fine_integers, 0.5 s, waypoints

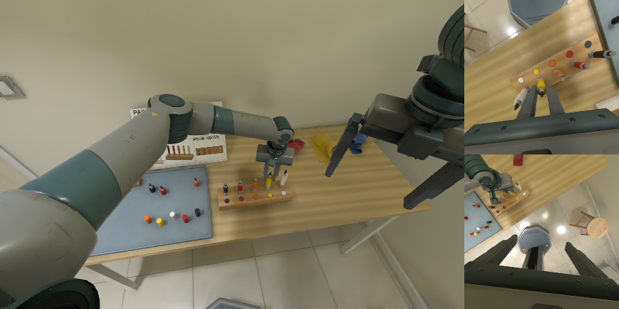R 394 -201 488, -1 0 -100, -34 -94 0, 128. L 640 -47 127, 1 -1 -100, 0 100 -1, 24. Base. Camera 135 12 814, 65 13 -75, 19 -98 0
39391,-20122,48770,30920,-5469,-88,12800,63951,-4686,12718,45,31350,-124,2388,0,0,0

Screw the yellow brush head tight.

39371,-20093,48794,30924,-5469,-85,12800,63823,-4674,12688,19225,24830,-12,1763,-4,-4,1
